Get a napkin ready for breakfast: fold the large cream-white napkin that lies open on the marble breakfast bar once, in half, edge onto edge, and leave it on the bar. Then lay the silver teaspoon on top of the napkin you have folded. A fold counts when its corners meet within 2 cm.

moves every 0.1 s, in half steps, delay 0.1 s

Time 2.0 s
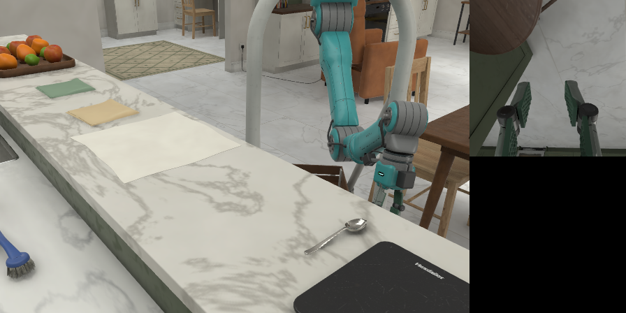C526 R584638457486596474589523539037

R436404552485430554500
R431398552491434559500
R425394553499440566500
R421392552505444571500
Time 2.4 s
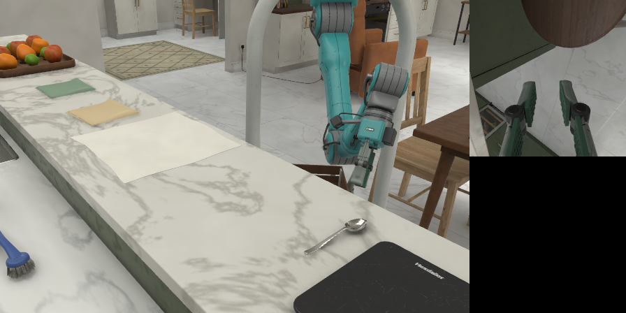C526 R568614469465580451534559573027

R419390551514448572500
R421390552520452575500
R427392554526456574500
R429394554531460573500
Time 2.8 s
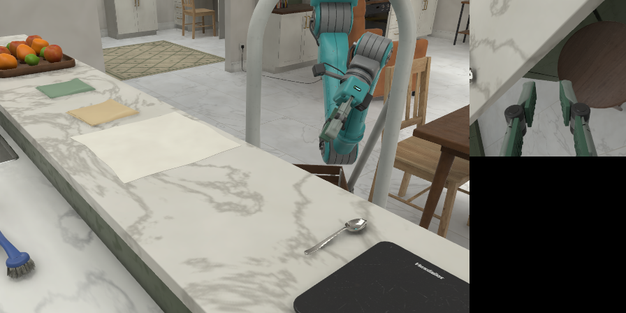C526 R551590480446563444471549582027

R439404548533468564500
R448420543531476555500
R464438533523482541500
R476456524517490526500
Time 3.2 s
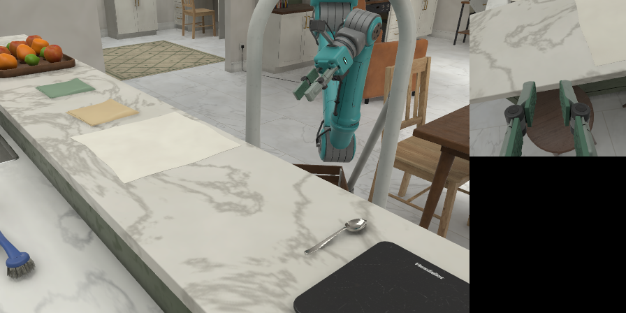C526 R540573489435551444441511580027

R484474513510496516500
hold
R500496503500500503500
hold
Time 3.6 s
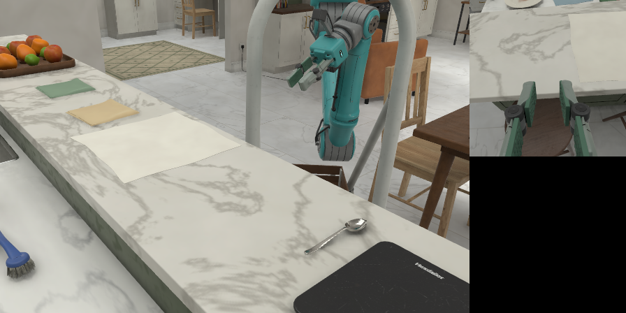C526 R538570491432549445438503579027

R500498503
R492502504501500498500
R481508508
R464520513502500497500
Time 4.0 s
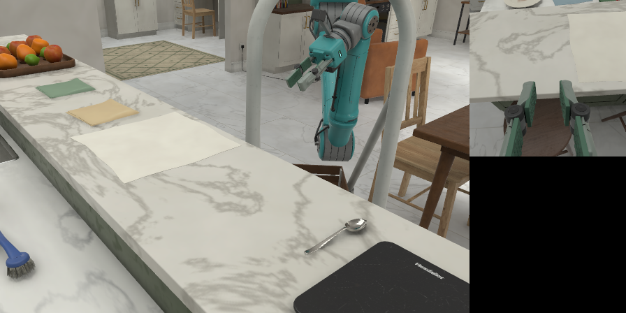C526 R537571491432549445438503579027

R451530517504500495500
R438540517505498494500
R428552517507498491500
R430554514510500490500
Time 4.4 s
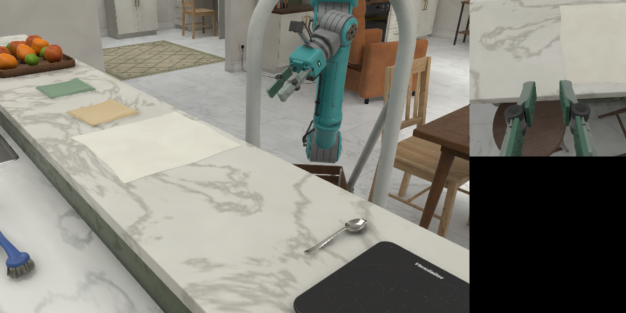C526 R525579494435554447438502578027

R440550511509498492500
R454540507508498493500
R469528504507500495500
R485516503
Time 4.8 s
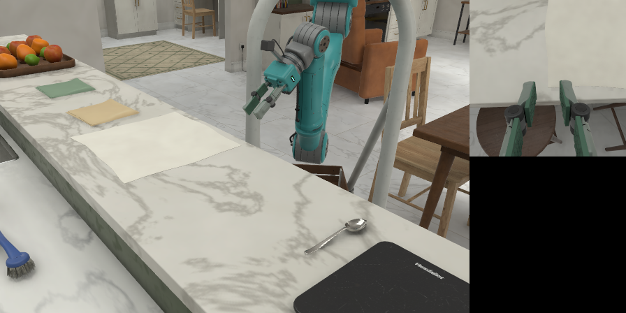C526 R513590496439561450437501578027

R495504503
hold
hold
hold
R500498503
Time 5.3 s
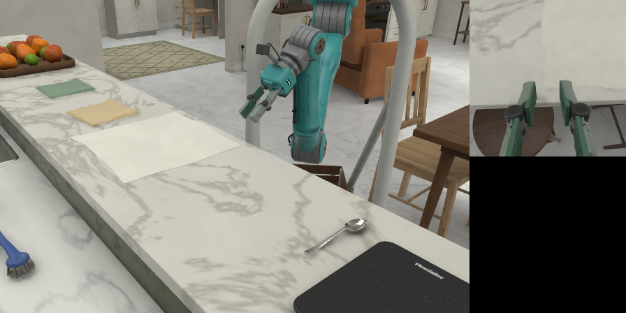C526 R511591496439562451437501578027

hold
R500496503
hold
R502496504
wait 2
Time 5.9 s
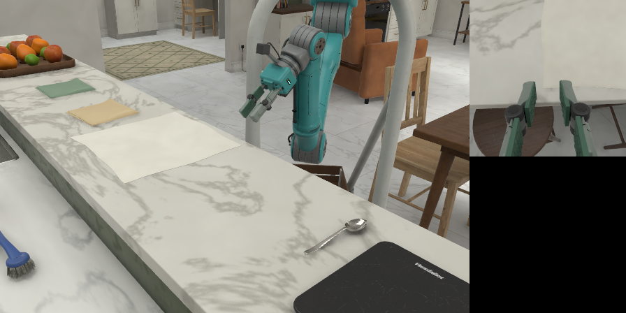C526 R511591496439562451437501578027

R487510490504500495500
R475524480506500492500
R472532478507500491500
R473536479506500492500
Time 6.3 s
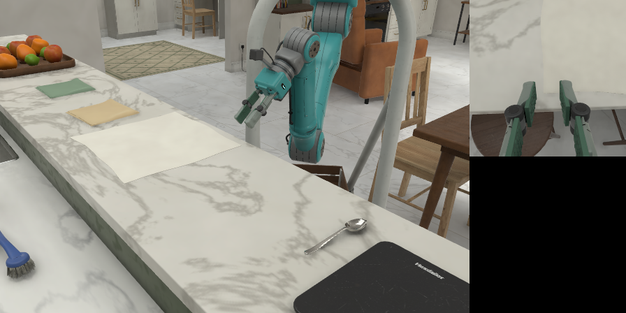C526 R508595493441566453438500578027

R478536483505500494500
R486534489504500495500
R494528495
R498520499
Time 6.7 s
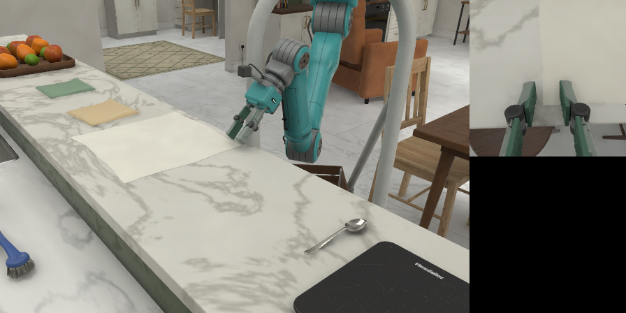C526 R503604489445570456438500578027

R499510502500500500500
hold
hold
hold
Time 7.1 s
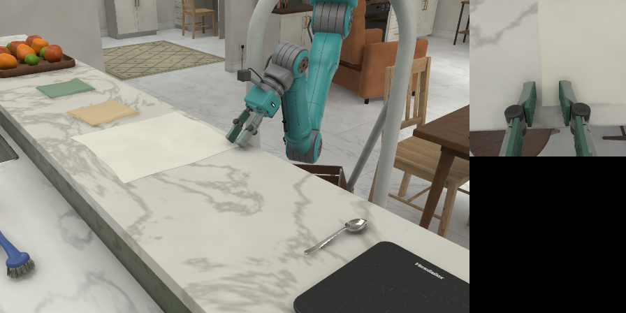C526 R503605489444570456438500578027

R496506505501500498473
R493506509
R493506512
R492506514
R491504511
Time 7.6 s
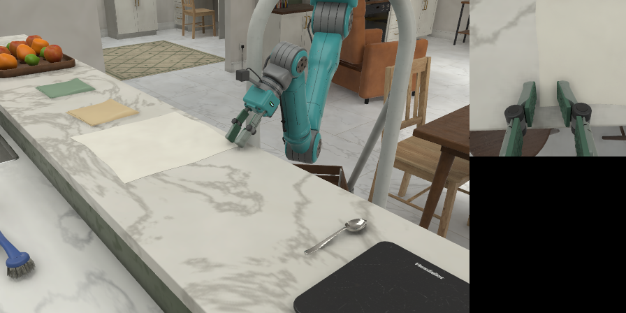C526 R502605490445570456437500578026

R495504506
hold
hold
R489494501
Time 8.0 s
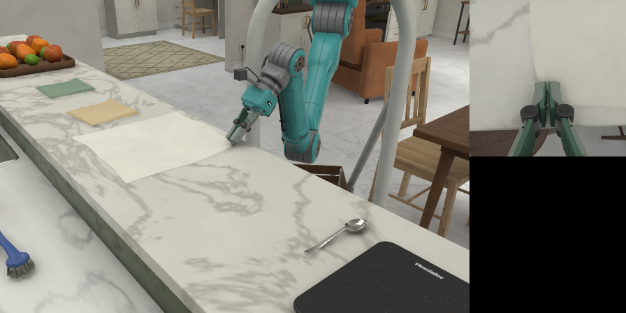C526 R501605492444570456438500578001

R474482500
R461464497497500500500
R454448497
R452440500496500499500
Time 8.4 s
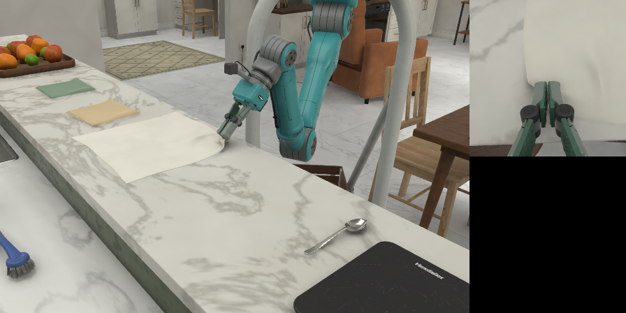C526 R495600491444570456438500578001

R449436503494500501500
R449430506493500502500
R451426510490502503500
R451422517489502501500
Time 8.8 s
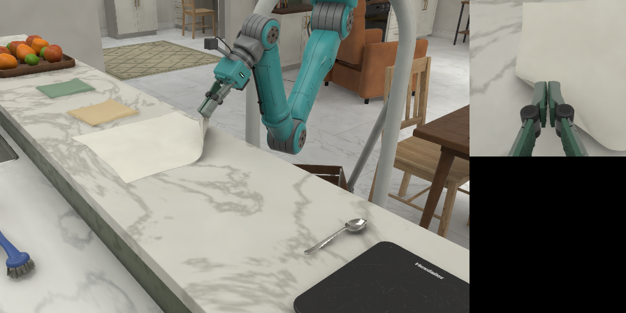C526 R482583492444568452438504579001

R451418523488502503500
R451422536486502502500
R452432551485504503500
R458458572483504502500
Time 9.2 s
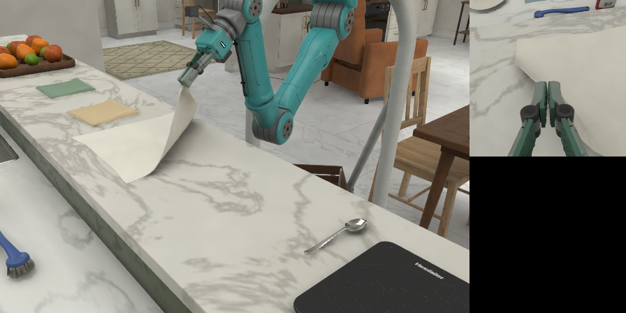C526 R471567499442562447440511579001

R469490588484504500500
R480516593486504499500
R486530591490502497500
R489540585494502495500
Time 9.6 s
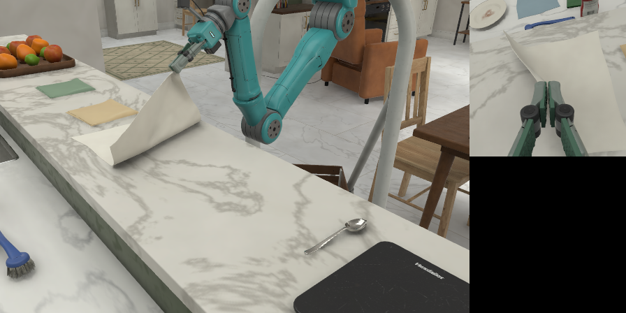C526 R465569519441556442442520579001

R488546580497502495500
R490550574498502493500
R491552569499502492500
R493554561501502493500
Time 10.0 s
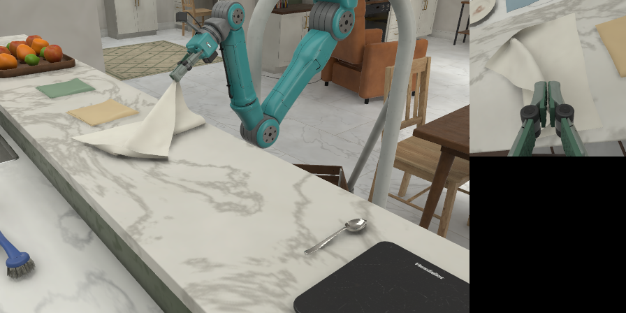C526 R463581535443558442444525579001

R493554553502500494500
R495552545503500492500
R496550538503500492500
R496548530505500494500
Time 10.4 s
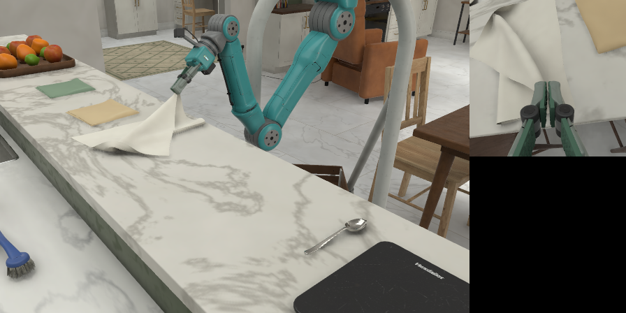C526 R462591544445561443445526580001

R497542526505498494500
R499534517505498494500
R500526513504500495500
R501514508
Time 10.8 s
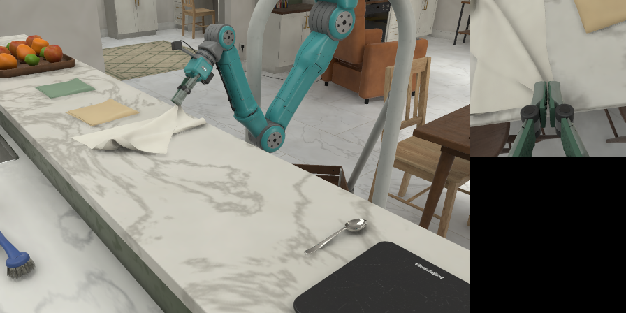C526 R461601549449565444446526580001

hold
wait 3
R502496501498500499519
R502492501498500499521
R502480501498500503500
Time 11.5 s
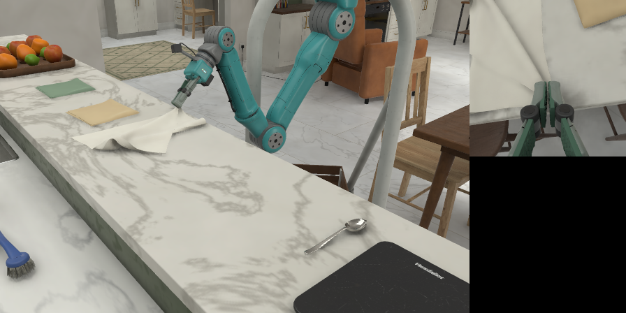C526 R461602549449566444446526580001

R502464497496500505523
R506446482497500508500
R510436465497500510519
R513440442500500510500
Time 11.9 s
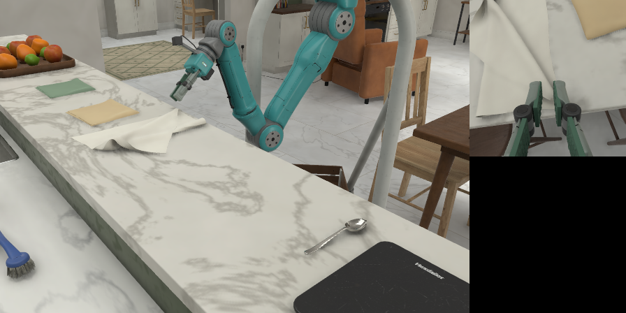C526 R461595547447563443445526580021

R517448424505500509500
R518460410508500509500
R520470401509500507500
R522480395512500504500
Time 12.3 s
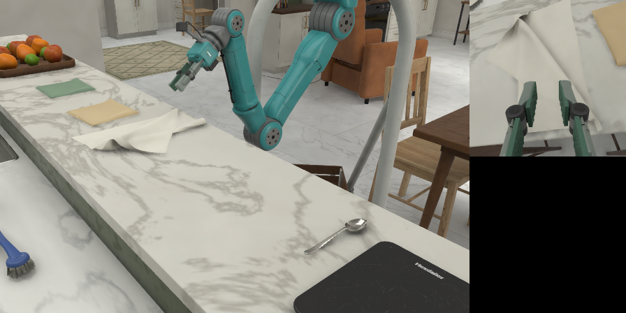C526 R465583528442561446443518581025

R522488392513498503500
R520496394514498501500
R519500398514498501500
R518504407514498501500
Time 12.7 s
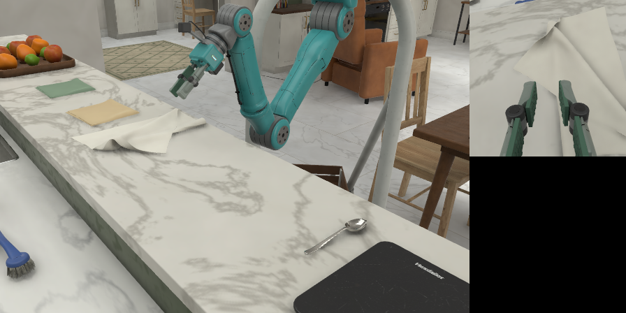C526 R468581506442565452443510581025

R516506418513500500500
R512504440508500499500
R508502461506498499500
R504500482
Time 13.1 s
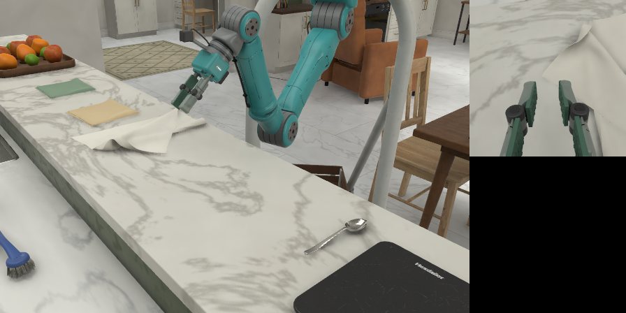C526 R472583487443571458442501582025

R501498496
hold
hold
R488510498
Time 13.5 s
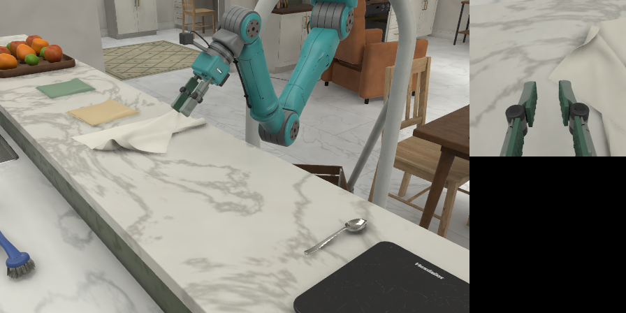C526 R472583485443571458442501581025

R475524493500500500497
R469534491
R466538491
R469540494
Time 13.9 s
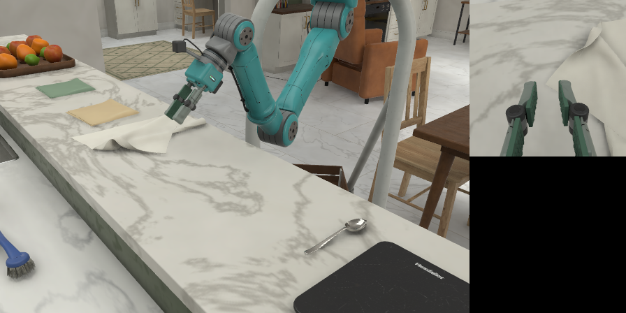C526 R467588483443571459442501581022

R475540493
R479536494
R485534496
R491530498
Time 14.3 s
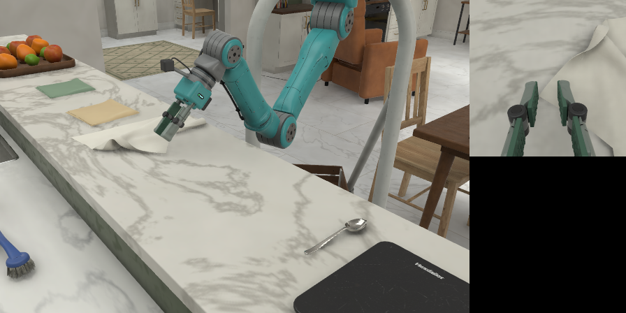C526 R460599481443571459442501581022

R493526499
R496520502
R500516503
R502508501
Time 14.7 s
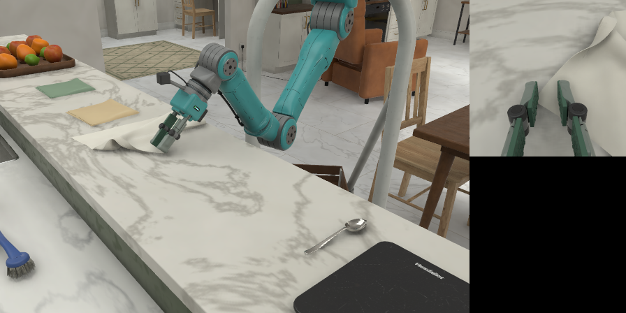C526 R459604481443571458442501581022

R500506503502498501490
R498506506501498498490
R497506508501500498490
R495506509501500498490
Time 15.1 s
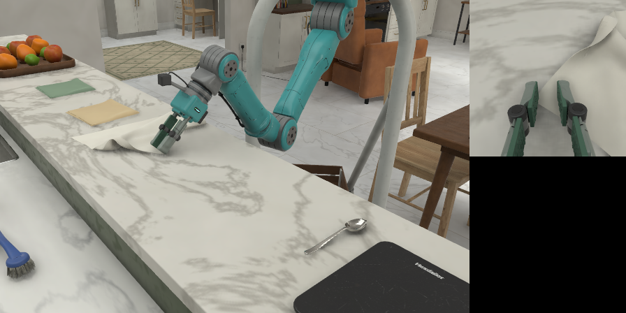C526 R459604481443570458441500581014

R495506509501500498494
R495506509501500498494
R498506506500500500494
hold
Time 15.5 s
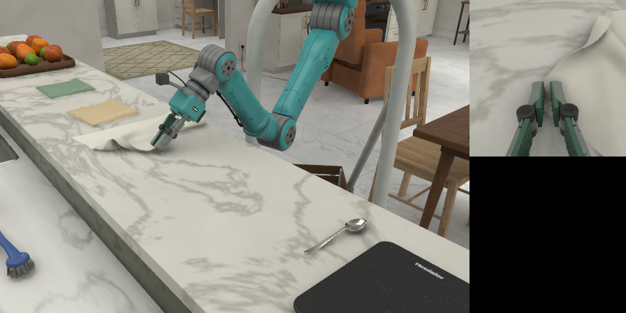C526 R458605483443570458441500581003

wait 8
R502502501
hold
R502502501501500498500
hold
hold
R502498501500500500500
hold
R502498501500500500495
hold
R500498503500500500506
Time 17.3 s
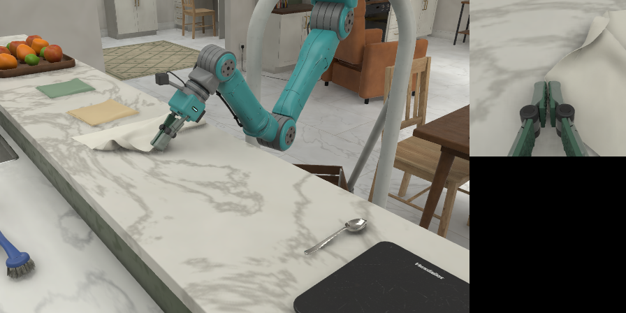C526 R457605482442570458441500581002

hold
hold
hold
R502498501500500500495
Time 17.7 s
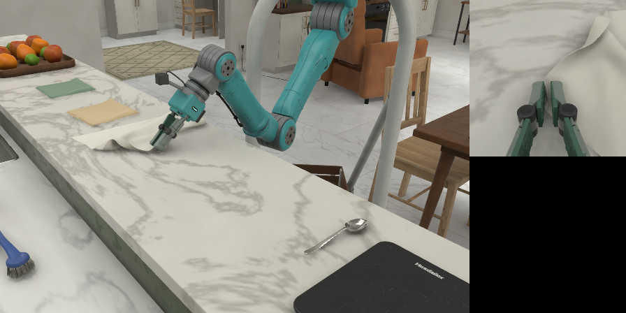C526 R457605482442570458441500581007

hold
hold
hold
hold
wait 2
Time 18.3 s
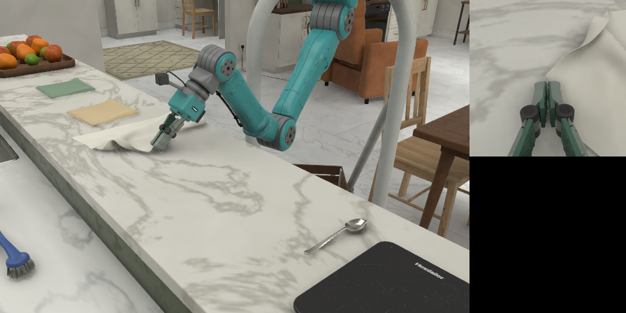C526 R457605482442570458441500581002

hold
R498484506498500499500
R493468509497500498500
R483450515494500498500
R474440520492502497500
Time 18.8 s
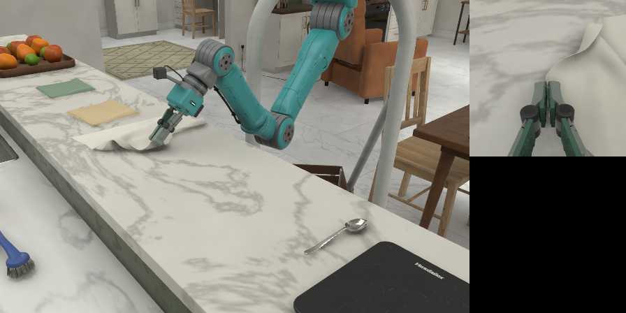C526 R456600484443570457441502581002

R466434524491502495500
R460434527489500494500
R453440534487502494500
R445446538485502493500
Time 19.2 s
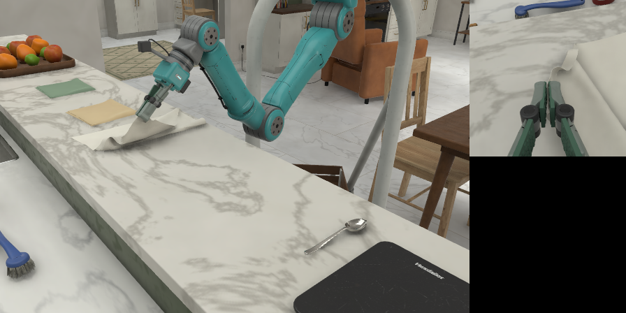C526 R448587489445569452442510581002

R435454540483502492500
R430466544480502489500
R428482543477502487500
R426498541475502483500
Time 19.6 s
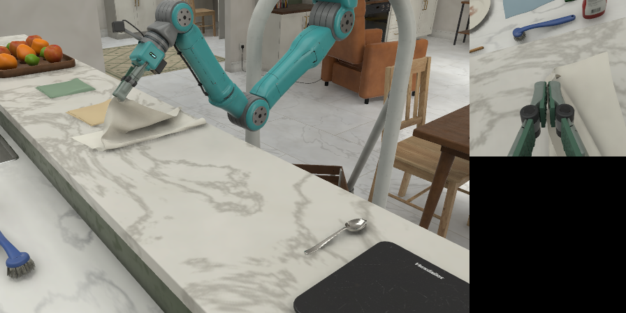C526 R431579499450566443446528579002

R430514537472500480500
R434528532471498479500
R442538525474498482500
R449542519478500483500
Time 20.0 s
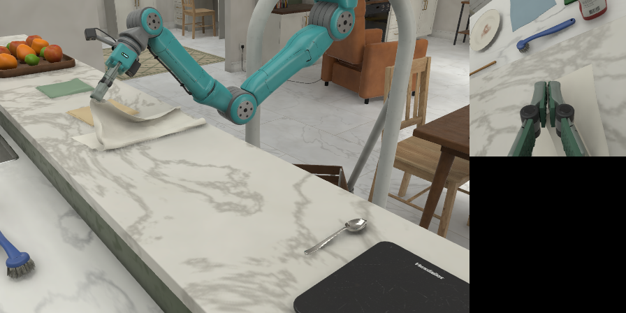C526 R416585505461560430452551571002

R457544512481500485500
R465544508483498489500
R475542503488500493500
R480538499492500494500
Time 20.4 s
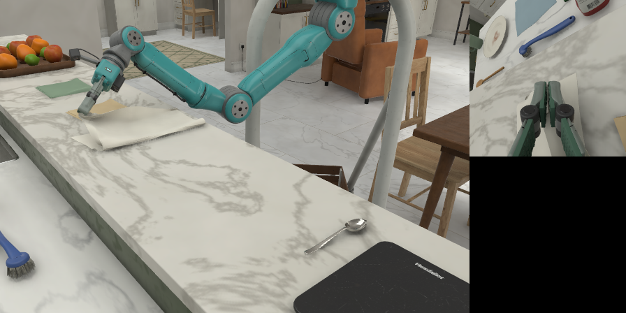C526 R408594507466555423456563564002

R486530499494500495500
R489524501495500496500
R494512501
hold
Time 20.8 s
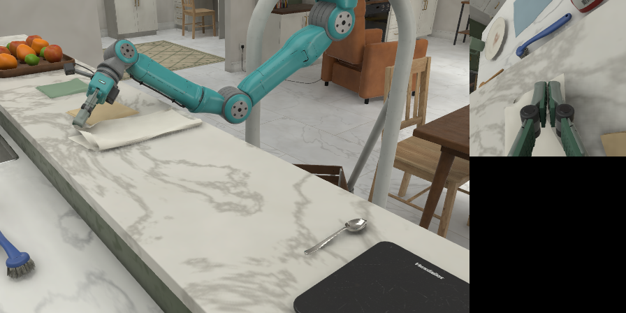C526 R404601506468553421459567562002

hold
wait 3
R504496501
R504494501
hold
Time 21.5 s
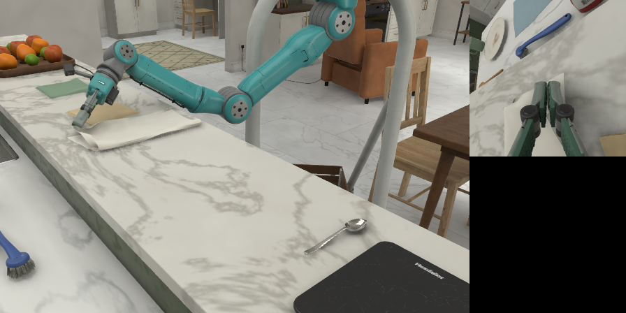C526 R404601506468553421459567562002

hold
hold
R503494502499500502517
R503490502499500502519
R507480511500500500500
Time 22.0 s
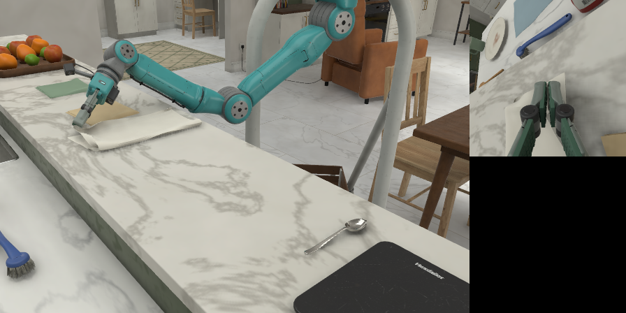C526 R404600506468552421458567561002

R512470520502500501521
R516458528505502504500
R519448531508502506509
R524440527513502510500
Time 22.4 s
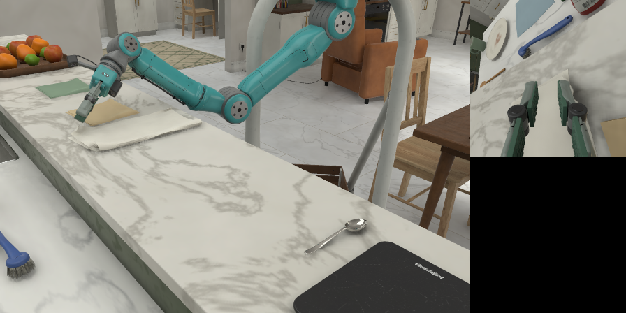C526 R407593511466554423458565563024

R531438522517504514500
R545442505524506519500
R560450486528506522500
R571462472528506522500
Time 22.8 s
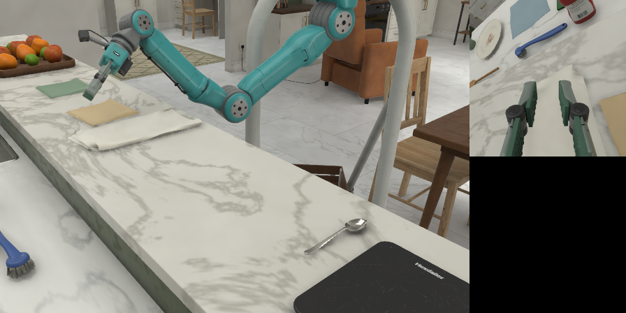C526 R415581513457560432453549573025

R577472464528506522503
R582478458529504521500
R584482455528504520500
R582486455525504520500
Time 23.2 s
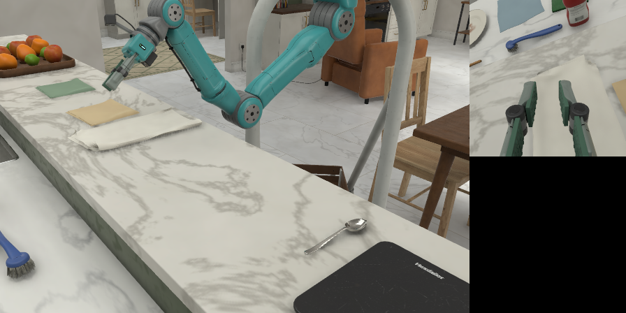C526 R431575505444564448450524583028

R574490459522504517500
R556492468517504511500
R537492479512502507500
R519496492
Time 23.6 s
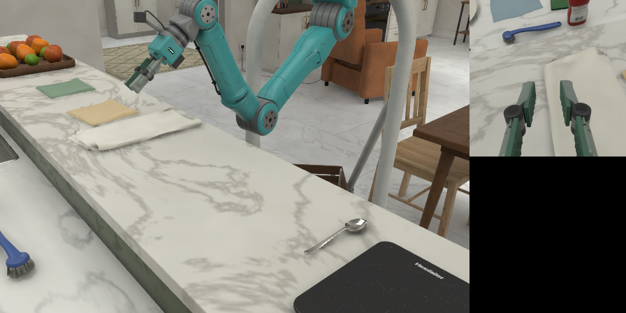C526 R445573496436564459450506587028

R508498499502500501500
hold
hold
hold
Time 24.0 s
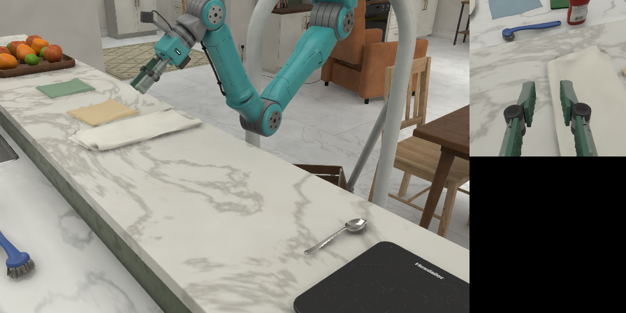C526 R447573495435564460450504587028

hold
hold
R496498505
hold
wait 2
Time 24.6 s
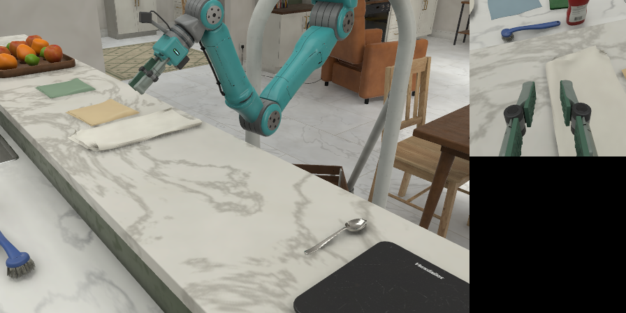C526 R446574496435564460450504587028

R492498501493506492500
R480500499485514483500
R467506497478522473500
R457512494471530462497
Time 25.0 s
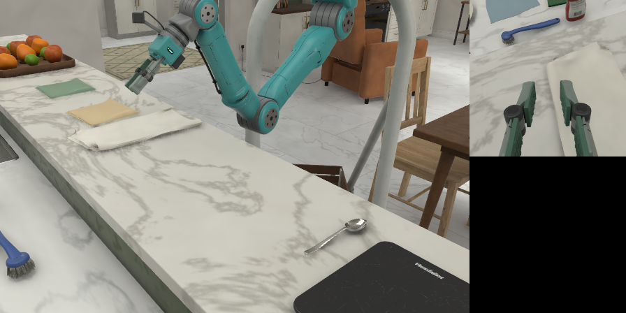C526 R443574495438567460458515589028

R448516495468538454500
R447518496466544450500
R448518502467548448496
R449516506469550450500
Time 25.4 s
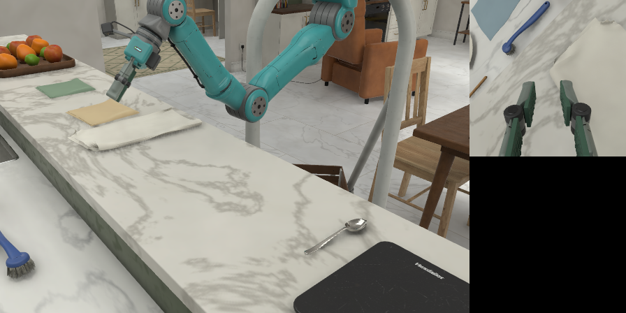C526 R429579494453579459504548588024

R453516508470552448500
R454516512473552448497
R458516518474554449500
R462516519476554450500
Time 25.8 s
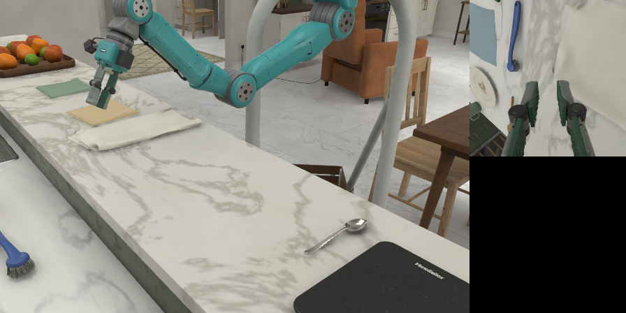C526 R419584496469585458557552564021

R467516520479554450500
R469516524481556449500
R471520523483558448500
R473522524484558449497
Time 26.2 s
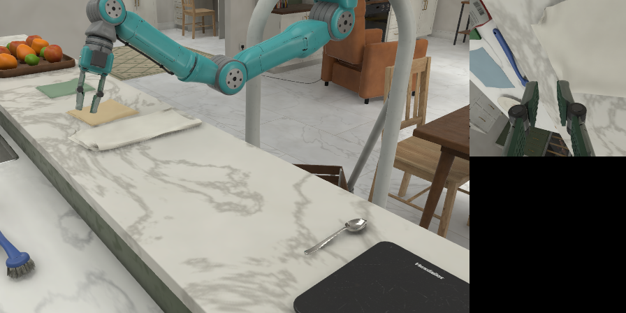C526 R411589500485588454593528523021

R478526521489552456500
R483530515491546463500
R488530508494536472500
R492524507496524482500
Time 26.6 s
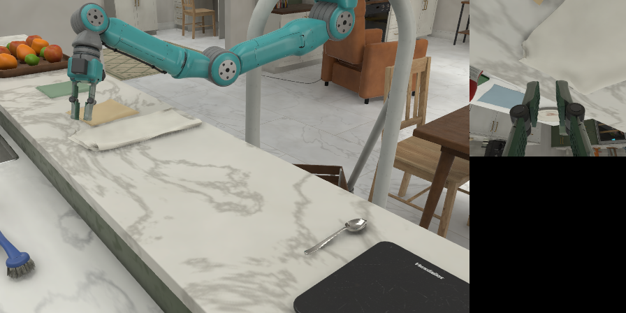C526 R407595503494588452600502490018

R499512502498512493500
hold
R503498502
hold
